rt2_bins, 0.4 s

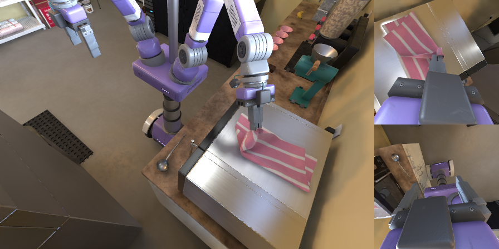R 430 9 482, 0 0 -100, 0 -100 0, 94. L 289 596 403, 40 53 -75, 80 -60 0, 2. Camera 648 576 825, -46 -29 -84, -61 79 6

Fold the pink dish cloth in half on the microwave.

0 128 128 128 128 128 128 0 139 136 143 128 129 182 243
